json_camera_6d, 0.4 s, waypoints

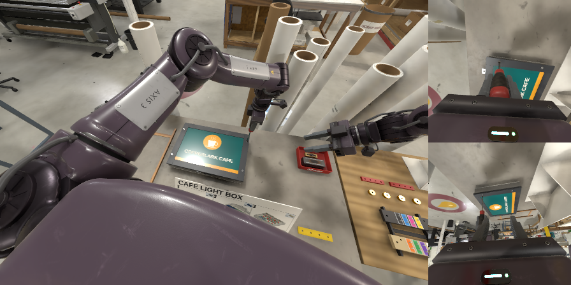R 350 3 531, -67 20 71, -31 80 -51, 47. L 187 -83 692, 0 53 85, -19 83 -52, 29. Base. Head 23 57. Camera 1627, 0 -54 -84
{"right": {"position": [0.350, 0.003, 0.531], "rotation": [0.670, 0.571, 0.475, -0.315, 0.798, -0.514], "gripper": 0.047}, "left": {"position": [0.187, -0.083, 0.692], "rotation": [0.981, 0.165, -0.098, -0.191, 0.831, -0.523], "gripper": 0.029}, "base": [0.000, 0.000, 0.000], "head": [0.399, 0.999]}

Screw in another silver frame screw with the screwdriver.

{"right": {"position": [0.350, 0.004, 0.533], "rotation": [0.672, 0.571, 0.473, -0.315, 0.797, -0.516], "gripper": 0.047}, "left": {"position": [0.187, -0.080, 0.694], "rotation": [0.938, 0.289, -0.191, -0.346, 0.792, -0.503], "gripper": 0.000}, "base": [0.000, 0.000, 0.000], "head": [0.399, 0.999]}
